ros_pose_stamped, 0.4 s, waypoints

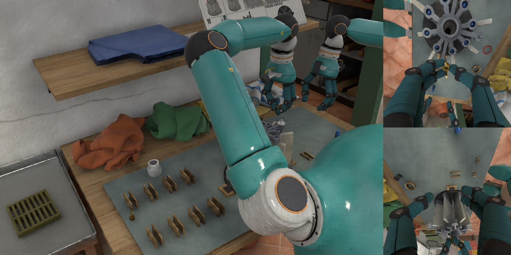R 428 -252 193, 0 26 -97, -100 0 0, 53, tips 0 -36 145, 12 35 146, -12 35 146. L 419 -87 232, 0 1 -100, 99 17 0, 5, tips 0 12 146, 12 -11 146, -12 -9 147. Base. Camera -257 574 753, 74 -41 -53, -51 -86 -6
right_pose: {position: {x: 0.4278, y: -0.2522, z: 0.1926}, orientation: {x: -0.701, y: 0.701, z: 0.093, w: 0.092}}
right_gripper: {position: 0.0533}
right_thumb: {thumb_x: 0.0000, thumb_y: -0.0356, thumb_z: 0.1453}
right_index: {index_x: 0.0115, index_y: 0.0351, index_z: 0.1465}
right_middle: {middle_x: -0.0115, middle_y: 0.0346, middle_z: 0.1464}
left_pose: {position: {x: 0.4190, y: -0.0875, z: 0.2319}, orientation: {x: -0.644, y: -0.765, z: -0.003, w: 0.001}}
left_gripper: {position: 0.0052}
left_thumb: {thumb_x: 0.0000, thumb_y: 0.0123, thumb_z: 0.1458}
left_index: {index_x: 0.0115, index_y: -0.0110, index_z: 0.1465}
left_middle: {middle_x: -0.0115, middle_y: -0.0090, middle_z: 0.1466}
base: {forward: 0.0000, left: 0.0000, turn_left: 0.000}

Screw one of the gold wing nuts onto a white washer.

right_pose: {position: {x: 0.4278, y: -0.2521, z: 0.1928}, orientation: {x: -0.701, y: 0.701, z: 0.093, w: 0.092}}
right_gripper: {position: 0.0536}
right_thumb: {thumb_x: 0.0000, thumb_y: -0.0359, thumb_z: 0.1453}
right_index: {index_x: 0.0115, index_y: 0.0356, index_z: 0.1464}
right_middle: {middle_x: -0.0115, middle_y: 0.0351, middle_z: 0.1463}
left_pose: {position: {x: 0.4083, y: -0.0960, z: 0.2240}, orientation: {x: -0.644, y: -0.765, z: -0.002, w: 0.000}}
left_gripper: {position: 0.0000}
left_thumb: {thumb_x: 0.0000, thumb_y: 0.0072, thumb_z: 0.1441}
left_index: {index_x: 0.0115, index_y: -0.0069, index_z: 0.1453}
left_middle: {middle_x: -0.0115, middle_y: -0.0056, middle_z: 0.1454}
